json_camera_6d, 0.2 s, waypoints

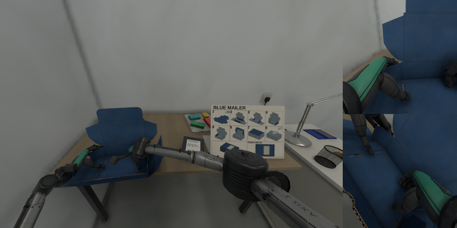R -185 255 600, -1 87 50, -55 -43 72, 60, tips 11 8 124, 21 82 125, 4 84 125, -13 85 122, -27 87 109. L -365 226 604, 50 33 80, 37 76 -54, 85, tips 15 3 124, 21 -97 125, 4 -96 125, -12 -97 122, -25 -94 107. Base. Camera 1289, 1 -87 -50
{"right": {"position": [-0.185, 0.255, 0.600], "rotation": [-0.836, 0.264, -0.482, -0.549, -0.426, 0.719], "gripper": 0.060, "thumb": [0.011, 0.008, 0.124], "index": [0.021, 0.082, 0.125], "middle": [0.004, 0.084, 0.125], "ring": [-0.013, 0.085, 0.122], "little": [-0.027, 0.087, 0.109]}, "left": {"position": [-0.365, 0.226, 0.604], "rotation": [0.786, -0.563, -0.257, 0.368, 0.759, -0.537], "gripper": 0.085, "thumb": [0.015, 0.003, 0.124], "index": [0.021, -0.097, 0.125], "middle": [0.004, -0.096, 0.125], "ring": [-0.012, -0.097, 0.122], "little": [-0.025, -0.094, 0.107]}, "base": [0.000, 0.000, 0.000]}

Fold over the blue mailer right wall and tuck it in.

{"right": {"position": [-0.183, 0.269, 0.608], "rotation": [-0.838, 0.262, -0.479, -0.546, -0.426, 0.722], "gripper": 0.058, "thumb": [0.015, 0.010, 0.125], "index": [0.021, 0.084, 0.126], "middle": [0.004, 0.084, 0.125], "ring": [-0.013, 0.085, 0.122], "little": [-0.027, 0.087, 0.109]}, "left": {"position": [-0.362, 0.241, 0.608], "rotation": [0.775, -0.573, -0.266, 0.375, 0.756, -0.537], "gripper": 0.083, "thumb": [0.014, 0.004, 0.124], "index": [0.021, -0.093, 0.126], "middle": [0.004, -0.097, 0.125], "ring": [-0.012, -0.098, 0.122], "little": [-0.027, -0.097, 0.106]}, "base": [0.000, 0.000, 0.000]}
